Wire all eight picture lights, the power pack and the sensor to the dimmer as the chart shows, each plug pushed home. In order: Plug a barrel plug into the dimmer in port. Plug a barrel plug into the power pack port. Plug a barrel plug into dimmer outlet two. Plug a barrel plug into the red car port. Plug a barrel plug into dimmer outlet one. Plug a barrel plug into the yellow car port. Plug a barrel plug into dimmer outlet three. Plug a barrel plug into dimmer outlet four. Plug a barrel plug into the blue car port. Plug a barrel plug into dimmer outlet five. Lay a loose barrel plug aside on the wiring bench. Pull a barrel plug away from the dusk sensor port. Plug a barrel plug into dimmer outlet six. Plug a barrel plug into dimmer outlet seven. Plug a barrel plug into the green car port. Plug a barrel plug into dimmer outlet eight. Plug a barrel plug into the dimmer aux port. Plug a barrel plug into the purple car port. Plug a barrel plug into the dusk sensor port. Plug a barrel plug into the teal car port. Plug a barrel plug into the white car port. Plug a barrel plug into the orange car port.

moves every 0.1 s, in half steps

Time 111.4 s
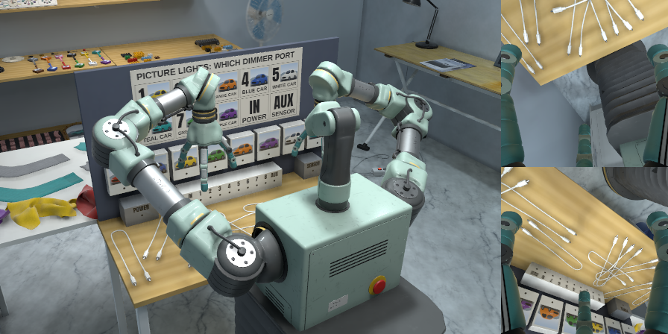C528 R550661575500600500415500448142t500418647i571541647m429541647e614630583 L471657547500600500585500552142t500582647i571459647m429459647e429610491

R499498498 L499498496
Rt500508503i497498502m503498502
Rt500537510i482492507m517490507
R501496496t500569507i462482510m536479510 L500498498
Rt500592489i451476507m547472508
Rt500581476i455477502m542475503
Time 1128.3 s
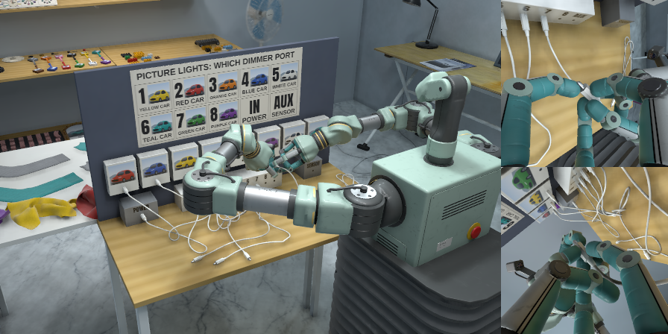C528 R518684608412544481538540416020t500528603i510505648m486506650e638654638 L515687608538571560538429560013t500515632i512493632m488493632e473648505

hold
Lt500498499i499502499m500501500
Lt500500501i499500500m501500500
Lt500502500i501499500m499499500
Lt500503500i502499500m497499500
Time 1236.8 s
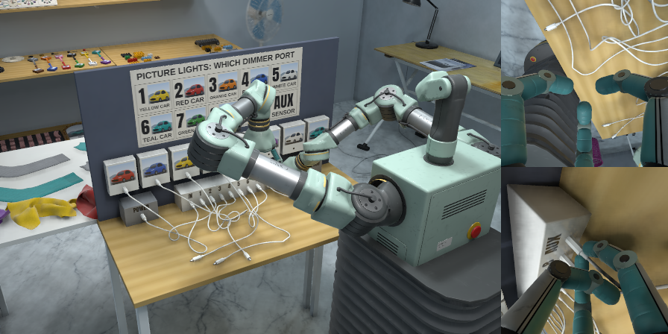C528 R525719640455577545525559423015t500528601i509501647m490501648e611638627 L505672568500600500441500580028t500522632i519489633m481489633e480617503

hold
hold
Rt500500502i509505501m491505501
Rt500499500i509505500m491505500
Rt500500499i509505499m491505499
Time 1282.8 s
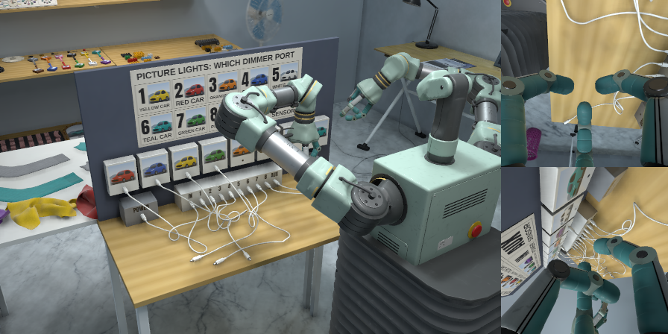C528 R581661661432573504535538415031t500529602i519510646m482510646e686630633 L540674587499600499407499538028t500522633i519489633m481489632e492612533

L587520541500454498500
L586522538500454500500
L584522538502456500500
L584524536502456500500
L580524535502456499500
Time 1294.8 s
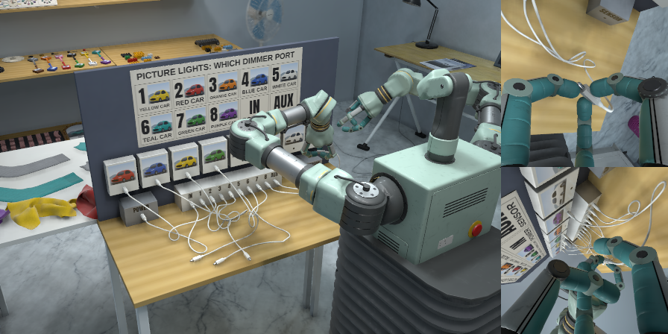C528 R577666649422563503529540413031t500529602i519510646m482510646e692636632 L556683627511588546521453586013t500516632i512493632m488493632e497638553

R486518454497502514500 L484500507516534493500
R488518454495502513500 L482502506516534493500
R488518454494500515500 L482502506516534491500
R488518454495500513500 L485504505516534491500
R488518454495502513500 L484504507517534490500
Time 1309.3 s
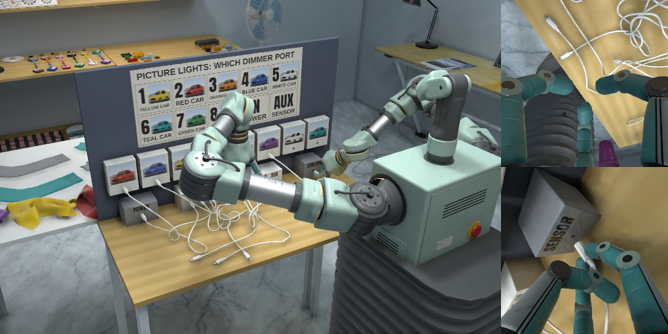C528 R563718659460569560539572443020t500528602i508504647m485506650e639632637 L491677559499600499450500587028t500522632i519489632m481489632e475630492

hold
R502498499
hold
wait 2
R500498502
R499498506e503512505
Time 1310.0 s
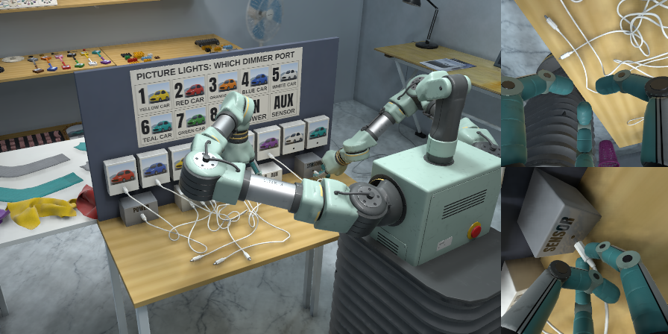C528 R563718660460569560539572443020t500529602i508504647m485506650e639632636 L491676559499600499450500587028t500522632i519489632m481489632e475630492

R497496505
R499496506e509520506
R501498504
R501500506
R501498506
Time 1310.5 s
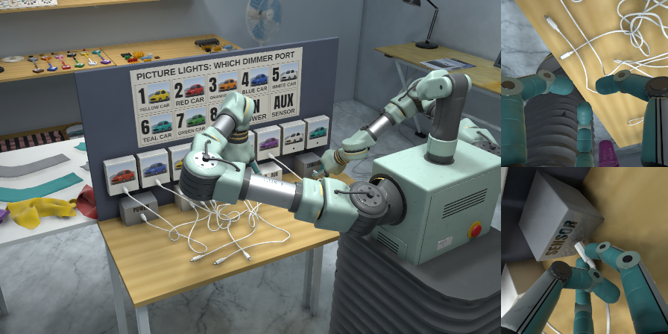C528 R562719661460570560540572443020t500529602i508505647m484506651e641635637 L491676559499600499450500587028t500522632i519489632m481489632e475630492

R500498508
R500496508
R500498510
hold
R499498506
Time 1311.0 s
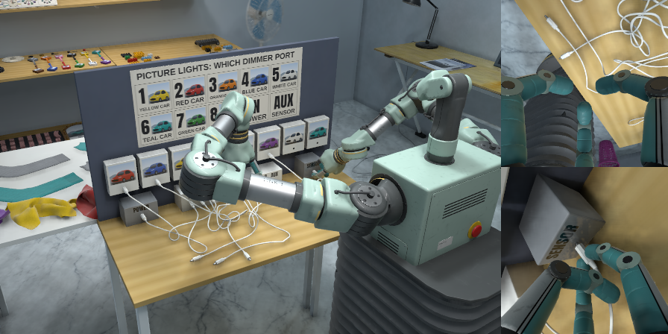C528 R562719662460570559540572443021t500529602i506505646m484508651e641635637 L491676559499600499450500587028t500522632i519489632m481489632e475630492

hold
R500496502
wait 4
R499494504
R499492506
hold
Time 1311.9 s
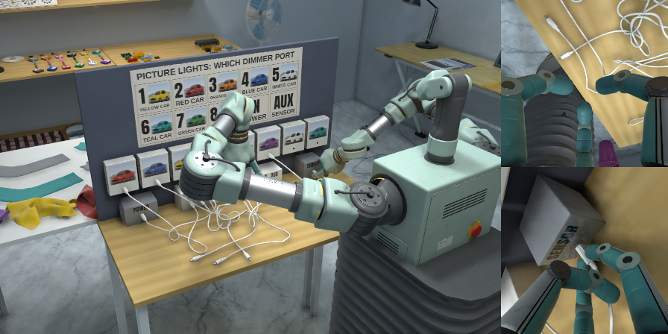C528 R561718662460570559540572443021t500529602i506506646m484508651e641635637 L491676559499600499450500587028t500522632i519489632m481489632e475630492

hold
hold
hold
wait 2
Rt500499499i505503500m496504500
Rt500499498m497505500
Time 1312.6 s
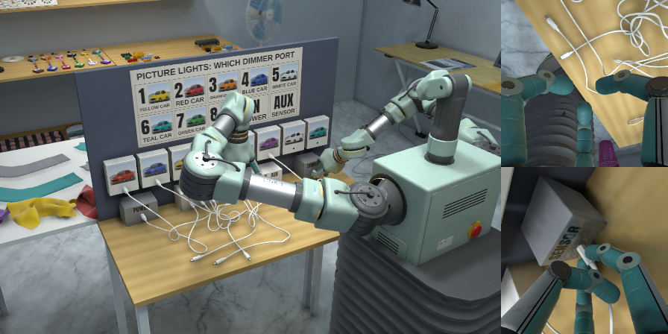C528 R561718662460570559540572443022t500528602i506506646m483509651e641635637 L491676559499600499450500587028t500522632i519489632m481489632e475630492

Rm497505499
Ri505503499m496505499
Ri505503499m495502499
Rt500500501i506502500m498500498
R502496499t500501502i506502501m501497498
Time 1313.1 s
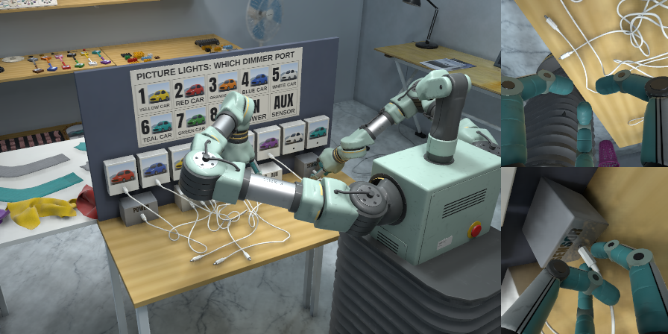C528 R561718663460569560539572443032t500528600i514510645m478514650e641635637 L491676559499600499450500587028t500522632i519489632m481489632e475630492

Rm503497497
Ri502500501m503497498
hold
hold
R504498493493504503500
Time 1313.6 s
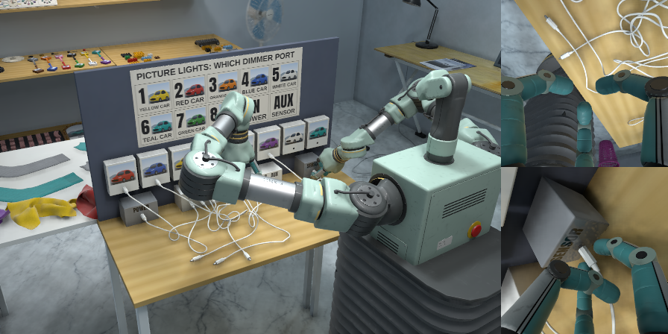C528 R561718663460569560539572443032t500529602i518511646m481511647e641635637 L491676559499600499450500587028t500522632i519489632m481489632e475630492

R505500489485508503500
R508500485481510504500
R508500485480510506500
R508500483480510506500
R508502483480510506500
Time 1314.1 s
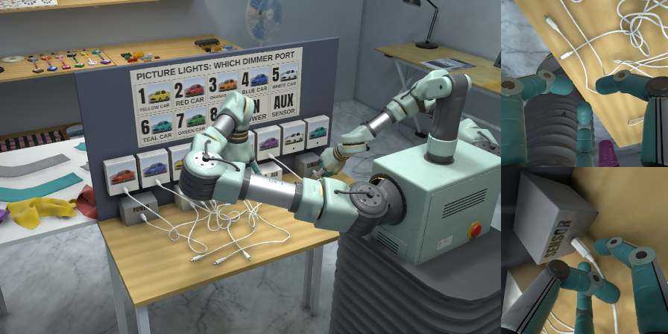C528 R562719660462576552532564430031t500529602i518511646m481511647e643635638 L491676559499600499450500587028t500522632i519489632m481489632e475630492

hold
R503498495493502503500
R502498499
hold
hold
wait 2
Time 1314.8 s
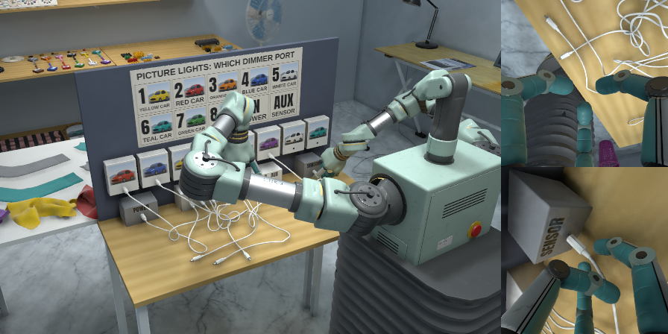C528 R562719659461578549530561427031t500529602i518511646m481511647e645636638 L491676559499600499450500587028t500522632i519489632m481489632e475630492

R502498500
hold
hold
hold
Ri491494500m508495499
Ri491495501m509495501
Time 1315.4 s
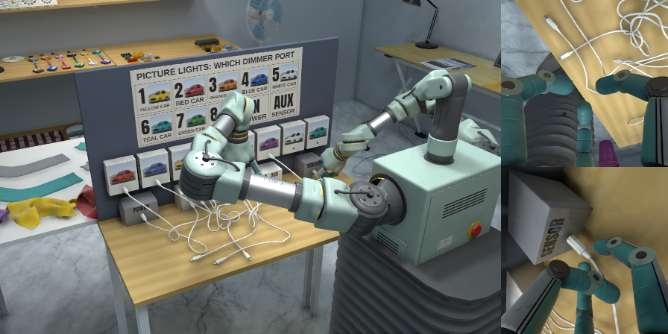C528 R562719659461578549530561427030t500529602i517510647m482510647e645636638 L491676559499600499450500587028t500522632i519489632m481489632e475630492

Ri491494500m509495500
Ri494497500m507496500
hold
Ri495497498m507497498
Ri493496497m509496496
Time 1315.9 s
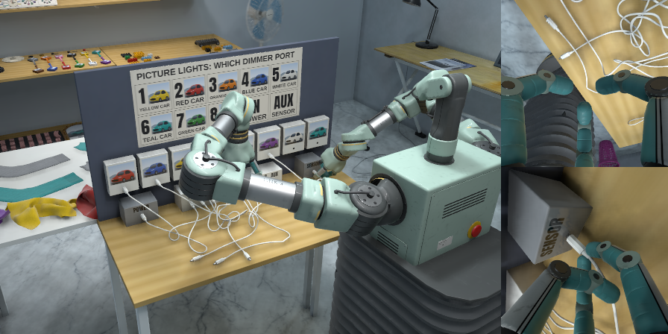C528 R562719659461578549530561427018t500529602i509505648m490505648e645636638 L491676559499600499450500587028t500522632i519489632m481489632e475630492

Ri491496496m512495495
Ri489495494m513494493
Rt500499499i488496494m515494492
Ri486496492m515495491
hold
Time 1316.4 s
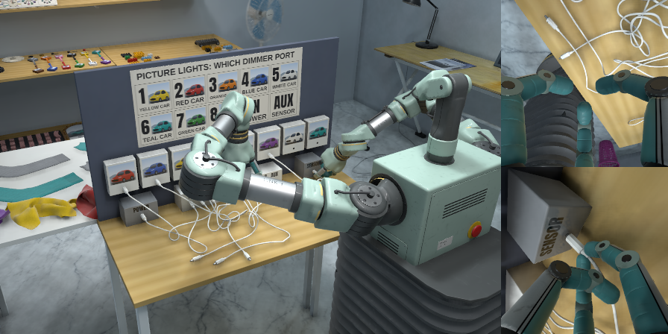C528 R562719658461578549530561427015t500528601i509503647m492503647e645636638 L491676559499600499450500587028t500522632i519489632m481489632e475630492

hold
R501496504
hold
R499496506
R498496508
R498496510 L502498500
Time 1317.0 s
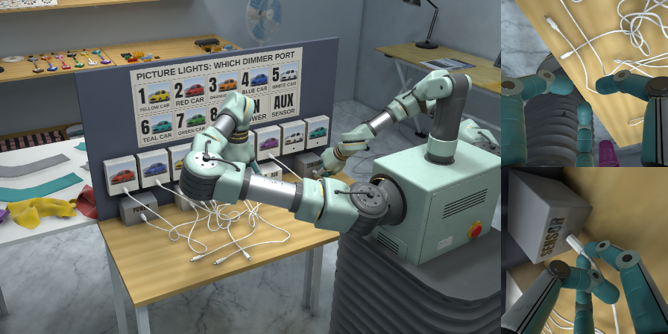C528 R562719659461578549530561427015t500528601i509503647m492504647e645636638 L491676559499600499450500587028t500522632i519489632m481489632e475630492

R497496512
R497496512
Rt500500499i496499499m502499499
R498496510i494498499m503498499
Rt500501500i493497497m504496497
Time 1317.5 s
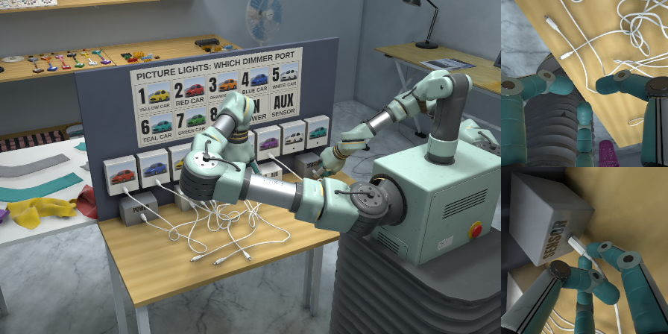C528 R562719660462578549530561427018t500528600i509506648m491506648e644636638 L491677559499600499450500587028t500522632i519489632m481489632e475630492

Rt500501501i490494496m507494496
Rt500501502i490491494m510492494
Ri489489493m512491493
hold
hold
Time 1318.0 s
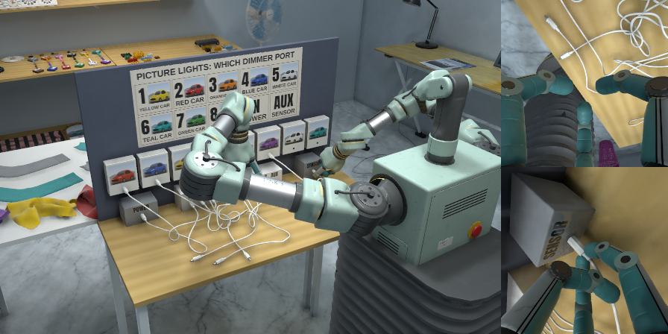C528 R562719660462578549530561426015t500529602i508503647m491502647e644636638 L491676559499600499450500587028t500522632i519489632m481489632e475630492

hold
hold
R498496508
R498496510
R498496510e492496498
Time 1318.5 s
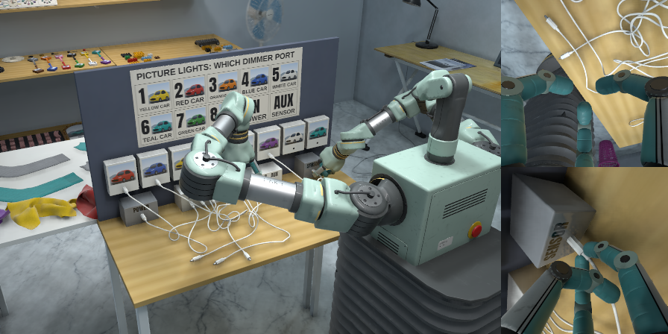C528 R562719660462579549530560426015t500529602i508502647m491502647e644636638 L491676559499600499450500587028t500522632i519489632m481489632e475630492

R498496510
R497496512
Ri498503498m504504499
Ri497503498m506505499
Ri496503497m507504498
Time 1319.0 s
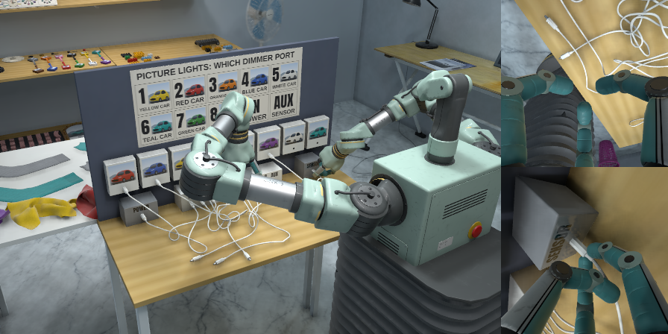C528 R561719661461578549530561427019t500529602i509508647m491508648e644635638 L491676559499600499450500587028t500522632i519489632m481489632e475630492

Rt500499499i494498496m509500497
R501500502500502500500i491494495m510496496
Ri489490494m510492495
hold
R501498504
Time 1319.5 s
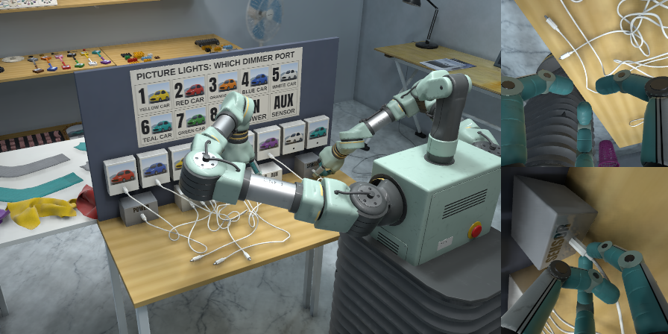C528 R561719661462579549530560426017t500528601i509506647m492506647e644635638 L491677559499600499450500587028t500522632i519489632m481489632e475630492

hold
R498496508
hold
R496494509
Rt500501501i496497499m502497499
Rt500500499i494496499m503496498
